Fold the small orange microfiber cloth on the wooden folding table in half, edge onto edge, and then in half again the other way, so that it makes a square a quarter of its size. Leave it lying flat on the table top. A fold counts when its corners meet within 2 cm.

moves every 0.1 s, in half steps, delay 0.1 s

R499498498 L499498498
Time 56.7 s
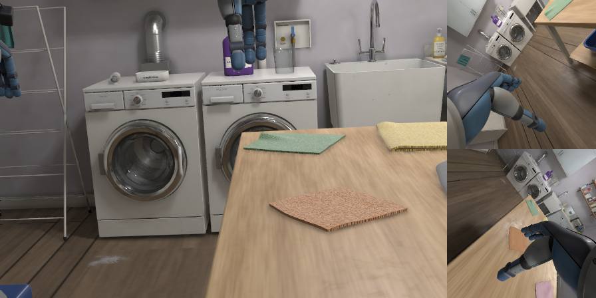C513 R505512422500600500508500600081t513490603i518589604m503590605r489590602e431439380 L409526491500600500492500400081t513510603i518411604m503411605r489410602e362441407

R500498500
R508500508502502499500
R519502520505506495500
R532504536508510492500
R542506551511516491500
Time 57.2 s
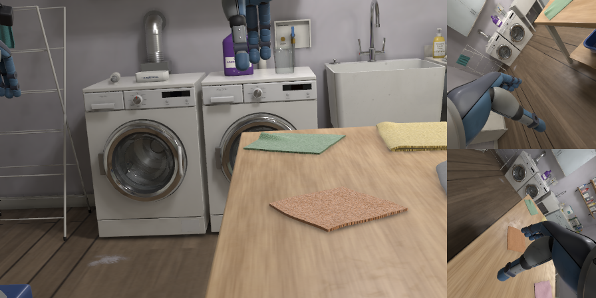C513 R507513424501600501510498599081t513490603i518589604m503590605r489590602e432439381 L409526491500600500492500400081t513510603i518411604m503411605r489410602e362441407

R552510562513520489500
R559512572516524488500
R563514579516530488500
R565516580517536490500
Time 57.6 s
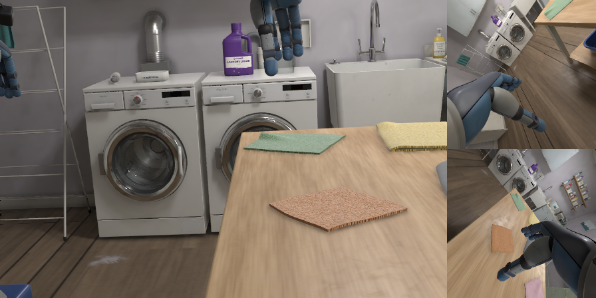C513 R518515437510599510523488597081t513490603i518589604m503590605r489590602e439440385 L409526491500600500492500400081t513510603i518411604m503411605r489410602e362441407

R565522580517540492500e551516524
R562530575516544496500
R556536567515546500500
R546544560512548503500
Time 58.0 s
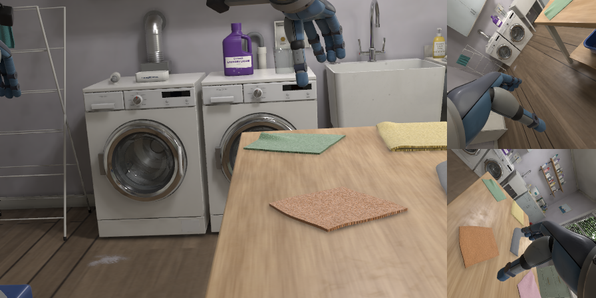C513 R532520455518597517549476584081t513490603i518589604m503590605r489590602e450443390 L409526491500600500492500400081t513510603i518411604m503411605r489410602e362441407

R534552551506550508500e551524535
R522558539503550513500e547526532
R511560530498548514500e543528532
R497564520496544515500e537528531
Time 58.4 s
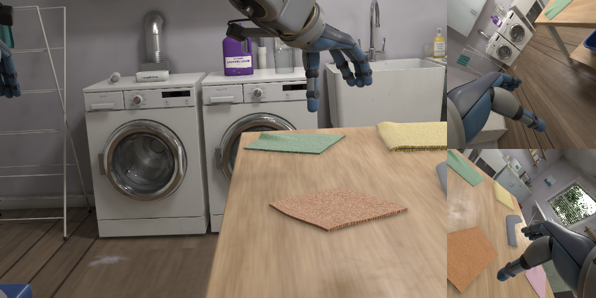C513 R540532466518597515576476560081t513490603i518589604m503590605r489590602e461448398 L409526491500600500492500400081t513510603i518411604m503411605r489410602e362441407

R486562513493540517500e533526530
R479558507491536518500e530524527
R477550502491530516500e525522523
R475540499492524514500
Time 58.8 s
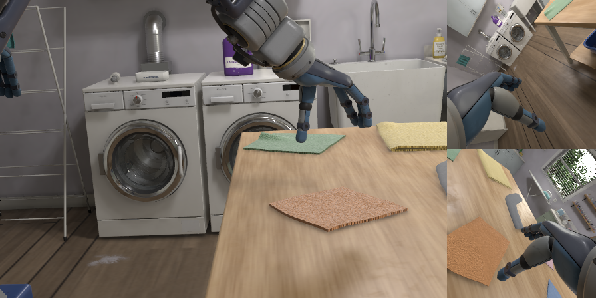C513 R538545469509599506593490535081t513490603i518589604m503590605r489590602e468454404 L409526491500600500492500400081t513510603i518411604m503411605r489410602e362441407

R478530498493516511500
R484518498496510507500
R492508498497506503500
hold
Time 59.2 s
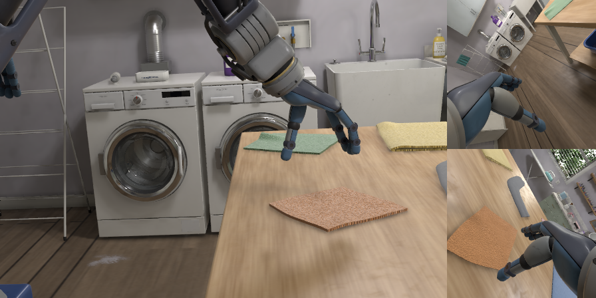C513 R533553469501600501597499522081t513490603i518589604m503590605r489590602e471457407 L409526491500600500492500400081t513510603i518411604m503411605r489410602e362441407

R498498499
hold
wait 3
R499496496
hold
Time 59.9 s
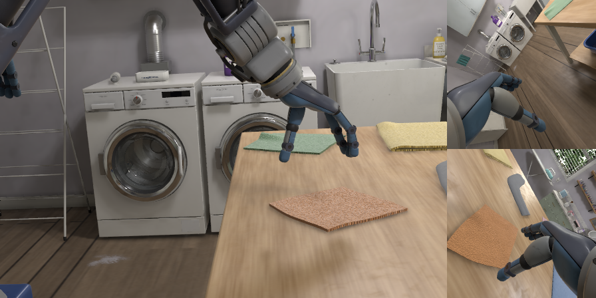C513 R533553469500600500598500521081t513490603i518589604m503590605r489590602e471457408 L409526491500600500492500400081t513510603i518411604m503411605r489410602e362441407

R499496498
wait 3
Rr500499500
Ri501500500m501500500r500483501
Ri502500500r501456489
Rm502500500r502447464
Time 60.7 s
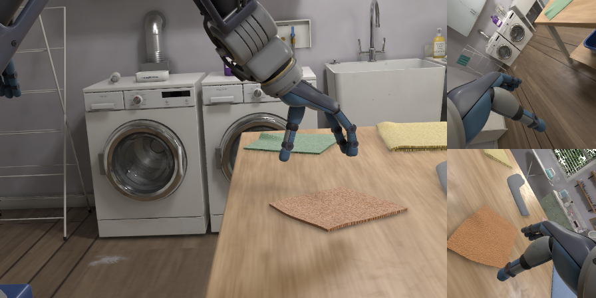C513 R533553469500600500598500521081t513490603i518589604m504590605r490585603e471457407 L409526491500600500492500400081t513510603i518411604m503411605r489410602e362441407

Rr502465456
Rr501488466
hold
Rr500500495
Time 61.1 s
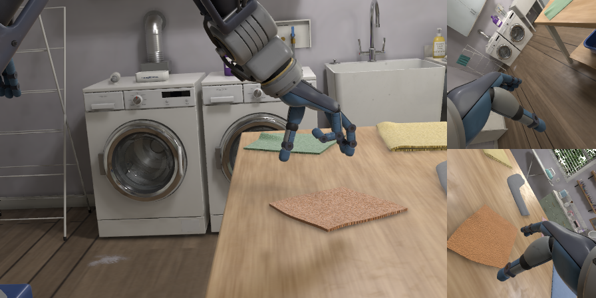C513 R533553469500600500598500521081t513490603i520589604m505590605r491534561e471457407 L409526491500600500492500400081t513510603i518411604m503411605r489410602e362441407

R501504502
R521528522
R540554544
R544566551
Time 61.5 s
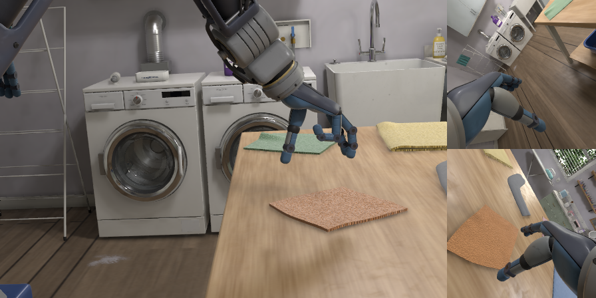C513 R535555471500600500598500522081t513489603i520589604m505590605r491534556e473459409 L409526491500600500492500400081t513510603i518411604m503411605r489410602e362441407

R540562544
R528552533
R518544519
R508536508
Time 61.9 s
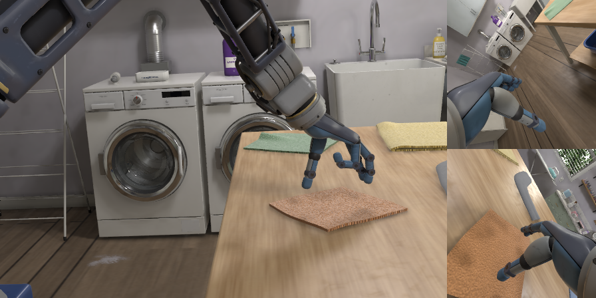C513 R543569481500600499598500521081t513489603i520589604m505590605r491534556e482473418 L409526491500600500492500400081t513510603i518411604m503411605r489410602e362441407

R502530501
R500524500
R498518499
R499510498
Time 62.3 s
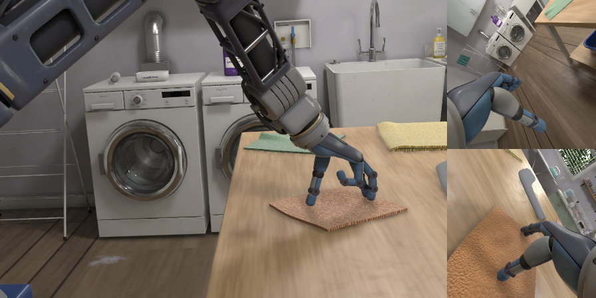C513 R544576482500600500598500521081t513489603i520589604m505590605r491534556e484477422 L409526491500600500492500400081t513510603i518411604m503411605r489410602e362441407

hold
hold
R493502496
R486500496499502502500
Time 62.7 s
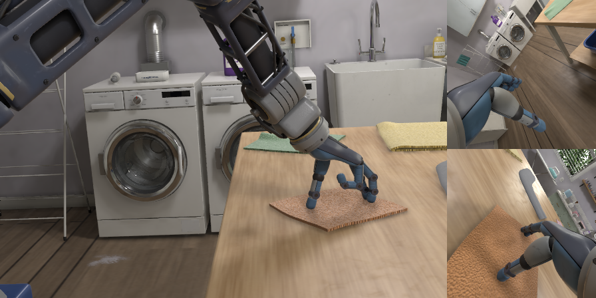C513 R544576482501600500598499521081t513489603i520589604m505589605r491534556e484477422 L409526491500600500492500400081t513510603i518411604m503411605r489410602e362441407

R471500498499514502500
R453500498501528502500
R430500498501536502500
R416500496499538502500m500498501
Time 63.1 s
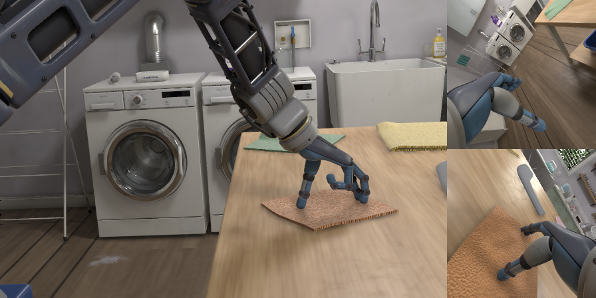C513 R539576482501600500599499512081t513489603i520589604m506591605r491534556e481476425 L409526491500600500492500400081t513510603i518411604m503411605r489410602e362441407

R410500496499538502500m499497501
R412500497499538502500
R424500498499538502500m499496501
R438500498498536501500
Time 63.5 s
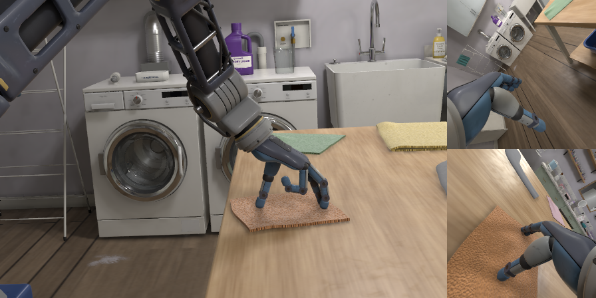C513 R522576482500600501599500484081t513490603i520589604m505591605r491534556e472472430 L409526491500600500492500400081t513510603i518411604m503411605r489410602e362441407

R459500497499526502500m500496501
R478500498499512502500
R490488497499504502500
R495478496 L501498498
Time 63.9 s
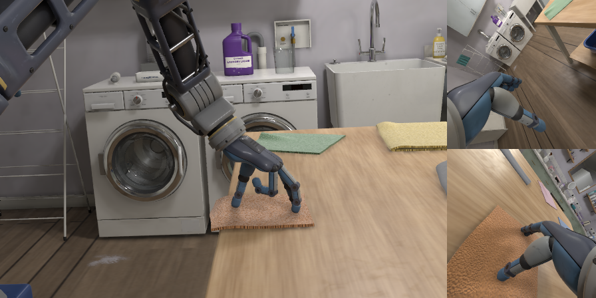C513 R513576482500600500594500467081t513489603i520589604m505590605r491534556e468472434 L409526491500600500492500400081t513510603i518411604m503411605r489410602e362441407

R499478496m500498500
R499486498m500501499
Rm500502499
hold
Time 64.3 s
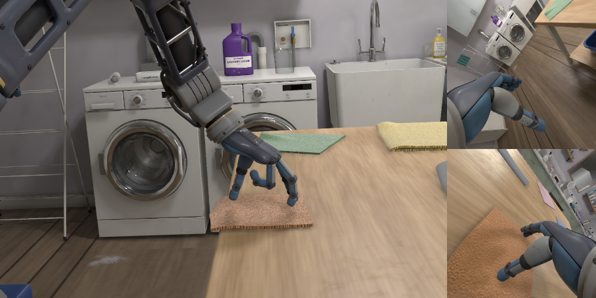C513 R513573482500600500594500466081t513489603i520589604m505587606r491534556e468470432 L409526491500600500492500400081t513510603i518411604m503411605r489410602e362441407

hold
Re509504496
Re519506491
Re524508488 L499498498
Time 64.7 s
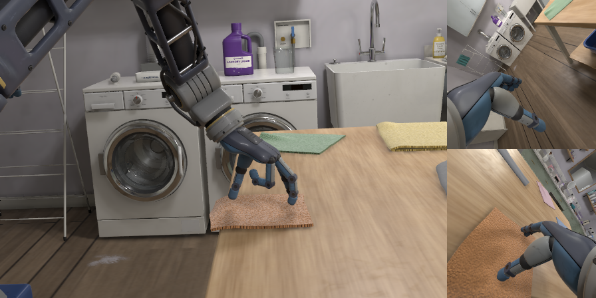C513 R512573482500600500594500466081t513489603i520589604m505589605r491534556e468471432 L409526491500600500492500400081t513510603i518411604m503411605r489410602e362441407

R494494498499500496500t500506501i500491501m500492500
R471482500498492485500t500512501i500485501m500487500
R447472504495486474500t500513501m500487500
R439472504492482467500t500506501i500499500m500498500
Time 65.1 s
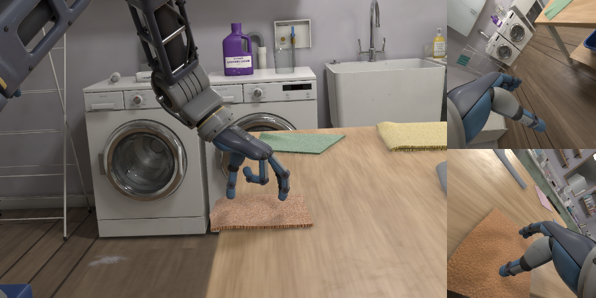C513 R509570482507600499595493470068t513498605i520577605m505580605r491534556e469470431 L409526491500600500492500400081t513510603i518411604m503411605r489410602e362441407

R443476503493482465500t501519500i500493501m500492500r500500498
R448482502494482467500t500507500i500496500m500496500r500500499
R452488501494484467500t501518498i500489499m500489499r500500498
R458494501492484467500t499493499i500502499m500501500r500500501
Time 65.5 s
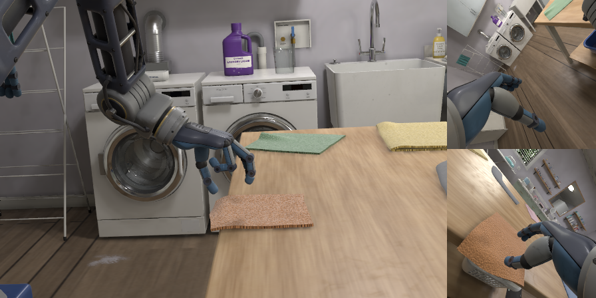C513 R498566483531595496593469483047t513512605i520571606m505572605r491534555e456466436 L409526491500600500492500400081t513510603i518411604m503411605r489410602e362441407

R465498501492484467500
R469504500493490465500
R471512498495498464500t500495500
R475520499497500464500
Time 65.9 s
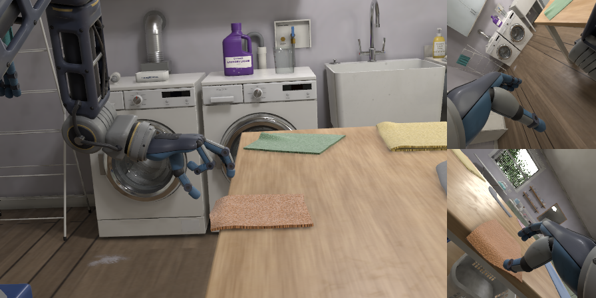C513 R491566484554584495583445493055t512506604i520574605m505573605r491534555e448470443 L409526491500600500492500400081t513510603i518411604m503411605r489410602e362441407

R479524501497500464500e475564553
R484526500497500464500e478570552
R488528499497500466500
R498528499498500470500
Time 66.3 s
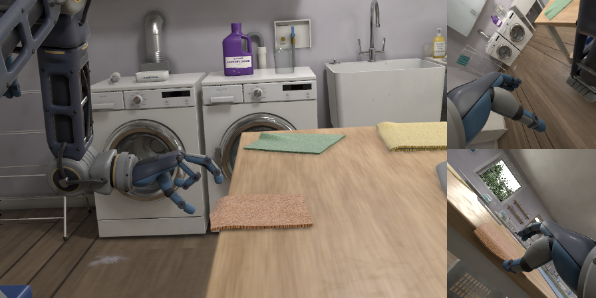C513 R488571484574567494566425495057t512504604i520574605m505574605r491534555e442483454 L409526491500600500492500400081t513510603i518411604m503411605r489410602e362442406

R507528498498500477500
R518528496499500479500
R522526496501500482500
R514514495499500489500
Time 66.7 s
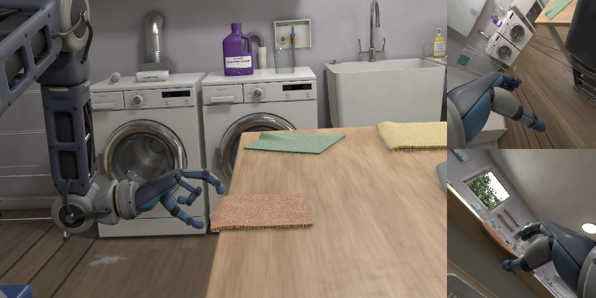C513 R490577484585552493552415496057t512504604i520574605m505574605r491534555e439496462 L409526491500600500492500400081t513510603i518411604m503411605r489410602e362441406

R505502497
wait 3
Rt500501500i500498500m500499500
Rt500505500i500494500m500495500
R501498496500498500500
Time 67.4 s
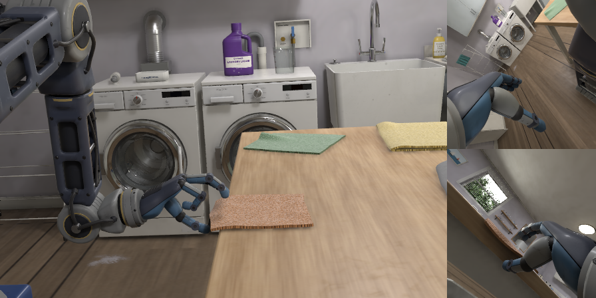C513 R492578484586550493550413496056t512505604i520573605m505573605r491534555e439500463 L409526491500600500492500400081t513510603i518411604m503411605r489410602e362441406

Rt500505500i500494500m500495500
R501498496t500505500i500495500m500495500
R501498496i500495500m500495500
Rt500504500i500495500m500495500
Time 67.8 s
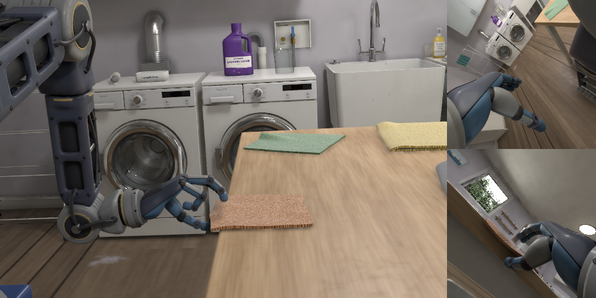C513 R492578483586550493550413497042t513511604i520565605m505567605r491534555e440500463 L409526491500600500492500400081t513510603i518411604m503411605r489410602e362441406

Rt500504500i500496500m500495500
Rt500504500i500496500m500495500
Rt500504500i500496500m500495500
Rt500504500i500496500m500495500
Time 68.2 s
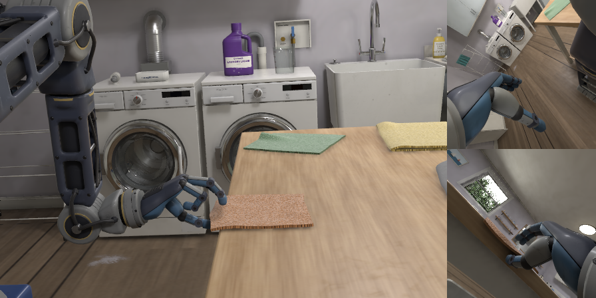C513 R492578483586550493550413497032t513516605i520560605m505560605r491534555e440499463 L409526491500600500492500400081t513510603i518411604m503411605r489410602e362441406

Rt500505500i500496500m500495500
Rt500505500i500496500m500495500
Rt500505500i500496500m500495500
R501496498t500505500i500496500m500495500
